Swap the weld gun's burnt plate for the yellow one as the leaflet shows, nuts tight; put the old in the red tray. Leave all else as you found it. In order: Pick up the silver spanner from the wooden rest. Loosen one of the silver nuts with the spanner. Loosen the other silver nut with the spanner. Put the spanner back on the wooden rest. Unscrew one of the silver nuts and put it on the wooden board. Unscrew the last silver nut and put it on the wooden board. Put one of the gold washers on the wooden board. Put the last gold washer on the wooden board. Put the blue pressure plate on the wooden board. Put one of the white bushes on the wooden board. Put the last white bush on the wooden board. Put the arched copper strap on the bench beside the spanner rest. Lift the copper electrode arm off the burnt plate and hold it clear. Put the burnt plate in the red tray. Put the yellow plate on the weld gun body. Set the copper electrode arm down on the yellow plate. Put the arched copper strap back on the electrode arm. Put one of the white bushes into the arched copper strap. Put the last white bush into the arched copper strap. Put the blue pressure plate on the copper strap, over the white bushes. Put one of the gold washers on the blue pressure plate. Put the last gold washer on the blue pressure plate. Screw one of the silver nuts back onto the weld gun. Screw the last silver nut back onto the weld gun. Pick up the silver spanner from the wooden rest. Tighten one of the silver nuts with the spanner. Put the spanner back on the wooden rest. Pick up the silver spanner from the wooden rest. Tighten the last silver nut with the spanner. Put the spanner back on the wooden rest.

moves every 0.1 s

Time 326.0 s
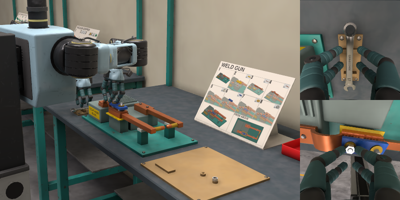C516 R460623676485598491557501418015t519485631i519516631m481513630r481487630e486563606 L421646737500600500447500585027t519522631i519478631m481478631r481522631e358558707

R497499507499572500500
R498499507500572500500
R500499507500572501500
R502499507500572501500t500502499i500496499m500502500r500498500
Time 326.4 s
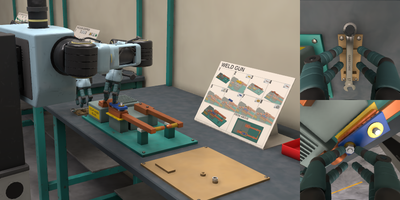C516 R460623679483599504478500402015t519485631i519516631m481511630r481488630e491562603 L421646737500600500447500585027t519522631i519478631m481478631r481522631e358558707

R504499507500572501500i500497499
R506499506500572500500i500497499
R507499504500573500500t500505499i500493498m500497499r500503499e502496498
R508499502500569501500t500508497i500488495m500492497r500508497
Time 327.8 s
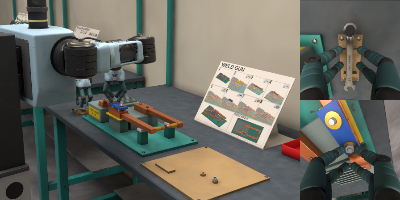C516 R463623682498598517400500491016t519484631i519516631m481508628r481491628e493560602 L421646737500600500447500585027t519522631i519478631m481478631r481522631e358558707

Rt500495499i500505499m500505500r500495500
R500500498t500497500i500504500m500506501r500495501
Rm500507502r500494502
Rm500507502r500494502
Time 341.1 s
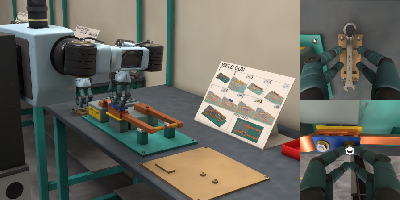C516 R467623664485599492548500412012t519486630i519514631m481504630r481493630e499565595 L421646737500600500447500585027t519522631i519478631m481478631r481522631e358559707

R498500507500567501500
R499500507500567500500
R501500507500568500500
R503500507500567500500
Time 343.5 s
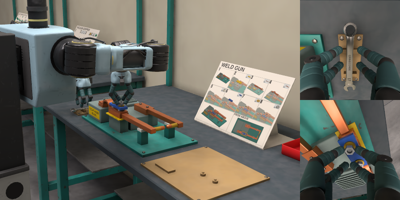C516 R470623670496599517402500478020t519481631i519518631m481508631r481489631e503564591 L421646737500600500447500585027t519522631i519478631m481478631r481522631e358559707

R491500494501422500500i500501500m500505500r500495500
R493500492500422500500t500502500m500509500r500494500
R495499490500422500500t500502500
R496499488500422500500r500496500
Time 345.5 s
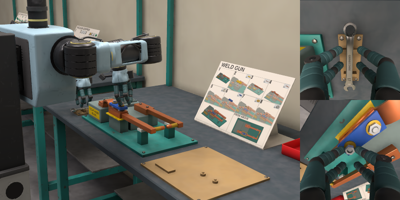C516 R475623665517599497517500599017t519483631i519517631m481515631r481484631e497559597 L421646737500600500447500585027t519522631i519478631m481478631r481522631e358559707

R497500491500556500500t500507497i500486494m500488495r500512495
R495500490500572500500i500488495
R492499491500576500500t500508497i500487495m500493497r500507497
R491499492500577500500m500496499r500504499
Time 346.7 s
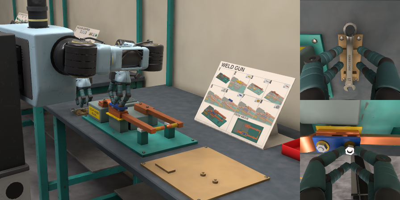C516 R467623664485599492547500412013t519485630i519514631m481506628r481493628e499564595 L421646737500600500447500585027t519522631i519478631m481478631r481522631e358559707

R498499508500578500500
R500499509500578500500t500506498m500498499r500502499
R503499508500578500500i500489496
R505499507500578501500i500490496
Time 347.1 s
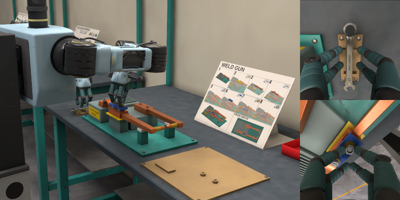C516 R467623668485599507460500408013t519485630i519515631m481507628r481493628e502564592 L421646737500600500447500585027t519522631i519478631m481478631r481522631e358559707

R507499506500578501500t500505498m500499499r500501499
R508499504500578501500
R509499502500578500500m500498499
R510499500500578500500t500507498i500488496m500497499r500503499
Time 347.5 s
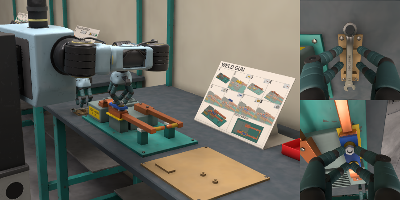C516 R470623670495599516404500473014t519485630i519514631m481507628r481493628e503563591 L421646737500600500447500585027t519522631i519478631m481478631r481522631e358559707

R510499498500578500500m500496499r500504499e495500506
R509499496500574500500t500508497i500487495m500496498e493501508
R506499496500553500500e493503508
R503499497501529500500t500506498i500489496m500497499r500503499
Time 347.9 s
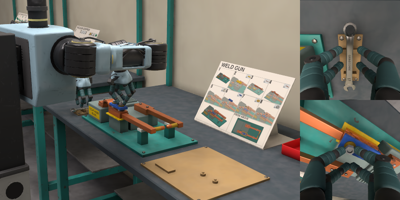C516 R473623670509599514415500552013t519485630i519514631m481506628r481493628e502563592 L421646737500600500447500585027t519522631i519478631m481478631r481522631e358558707

R501499498501511500500i500490496m500499499r500502499
Rt500505499m500499500r500501500
Ri500491497m500499500
Rm500499500
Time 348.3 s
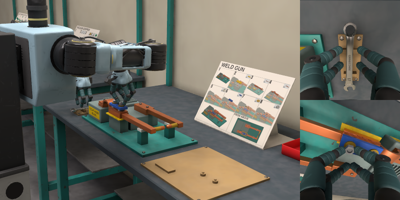C516 R474623670510598514420500560014t519485631i519514631m481507628r481493628e501563593 L421646737500600500447500585027t519522631i519478631m481478631r481522631e358558707

R498500499500487500500t500503499i500496499r500501500
R495500500500463500500t500500499i500500499m500500499
R492500501500441500500t500498500i500502500m500502500r500498500
R491499501500428500500t500497500i500503500m500503500r500497500
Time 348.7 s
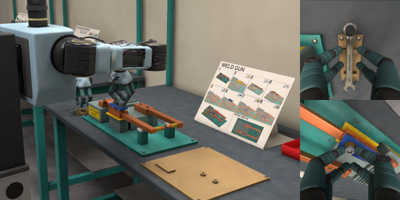C516 R472623670505599516405500532016t519484630i519516631m481508628r481493629e502563592 L421646737500600500447500585027t519522631i519478631m481478631r481522631e358558707

R490499498500424500500
R490499496501422500500
R491499494501422500500
R492499492501422500500i500501500m500505501r500495501
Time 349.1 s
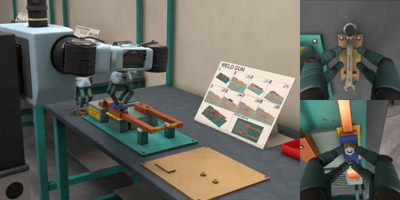C516 R469623670491599514415500447020t519482631i519518631m481510629r481490629e503564590 L421646737500600500447500585027t519522631i519478631m481478631r481522631e358558707

R493499491501422500500m500506502r500493502
R495499490500422500500m500507502r500493502
R497500489500422500500
R499500488500422500500r500497501
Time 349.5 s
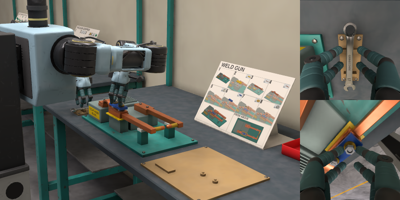C516 R467623667483599502488500401021t519482631i519518631m481516630r481484631e501565593 L421646737500600500447500585027t519522631i519478631m481478631r481522631e358558707

R502500488501422500500m500502501
R504499489501422500500
R506499490500422500500r500499500
R508499492500422500500
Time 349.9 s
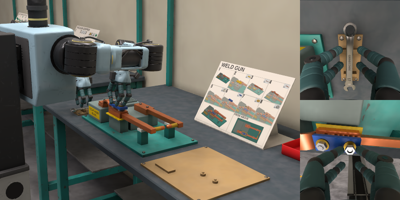C516 R468623663488599488570500428021t519482631i519518631m481518631r481482631e498564596 L421646737500600500447500585027t519522631i519478631m481478631r481522631e358558707

R509499494500422500500
R510499496500422500500
R510499498500422500500
R510499500500422500500
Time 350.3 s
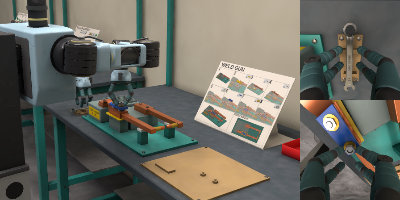C516 R472623662501599483600500510021t519482631i519518631m481518631r481481631e496562599 L421646737500600500447500585027t519522631i519478631m481478631r481522631e358558707

R509500502500422500500
R508499504500422500500
R506499506500423500500t500501500i500497499m500497499r500502499
R505499508500423500500t500504499i500492498m500492498r500507498
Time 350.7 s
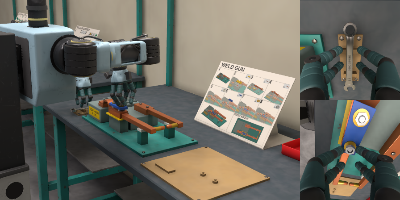C516 R475623664514599490555500584020t519482631i519518631m481518631r481482631e496559598 L421646737500600500447500585027t519522631i519478631m481478631r481522631e358558707

R502499505500449500500t500501500i500498499m500498499r500502500
R500500499500496500500t500503499i500494498m500495498r500505499
R498500493500540500500t500505498i500490496m500492497r500508497
R496500490500566500500t500507497i500488495m500490496r500510496
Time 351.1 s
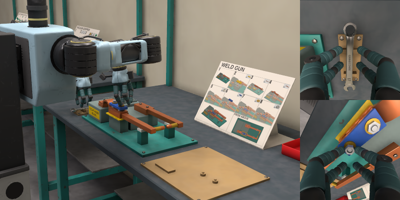C516 R475623665516599494533500594015t519484630i519515630m481512629r481487629e497559598 L421646737500600500447500585027t519522631i519478631m481478631r481522631e358558707

R493499490500575500500t500507498i500488496m500491497r500509497
R492499491500577500500i500488496
R490499493500578500500r500503499
R489499495500578500500t500507498i500488496r500503499
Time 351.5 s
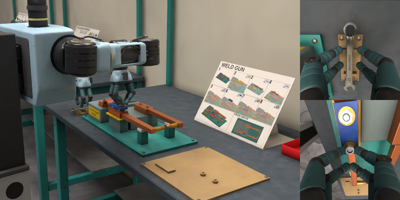C516 R473623662506599484593500536014t519485630i519515630m481506627r481493628e496561599 L421646737500600500447500585027t519522631i519478631m481478631r481522631e358558707

R489499498500578500500
R489500500500578500500
R490500502499578500500
R491499504499578500500
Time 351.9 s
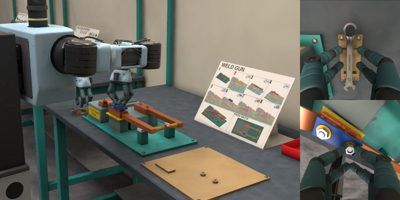C516 R469623662491599485586500450013t519485630i519515631m481506627r481493628e497563597 L421646737500600500447500585027t519522631i519478631m481478631r481522631e358558707

R493499506500578500500
R495500507500578500500
R497500508500578500500
R499499509500578501500
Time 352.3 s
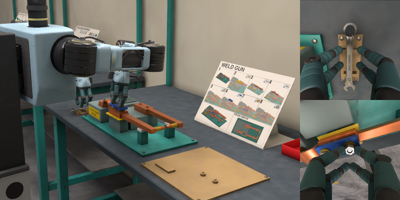C516 R467623665483599497515500401013t519485630i519514630m481506627r481493628e500565594 L421646737500600500447500585027t519522631i519478631m481478631r481522631e358558707

R502499508500578501500
R504499508500577501500
R506499507500578500500
R507500505500578500500
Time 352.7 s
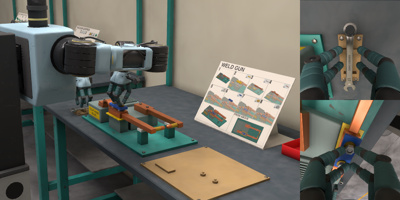C516 R468623669487599511433500426013t518485630i519514631m481506627r481493628e503564591 L421646737500600500447500585027t519522631i519478631m481478631r481522631e358558707

R509500503500578500500e500501500
R510500501500578500500e498502502
R510499499500578500500e496500505
R510499497501578500500
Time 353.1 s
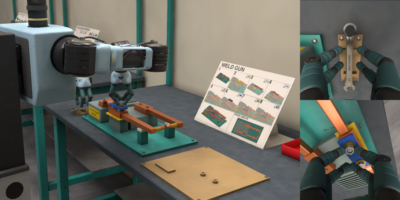C516 R471623670501599517400500506013t518485630i519514631m481506627r481493628e503564591 L421646737500600500447500585027t519522631i519478631m481478631r481522631e358558707

R508499496501565500500
R505499496501541500500
hold
R501500498500506500500
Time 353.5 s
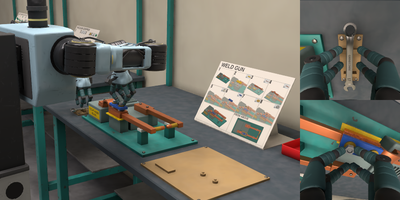C516 R474623670510598514419500559013t518485630i519514631m481506627r481493628e502564592 L421646737500600500447500585027t519522631i519478631m481478631r481522631e358558707

hold
hold
R497499500500475500500t500505498i500490496m500497499
R493499501500450500500t500502500i500497499m500499500r500501500
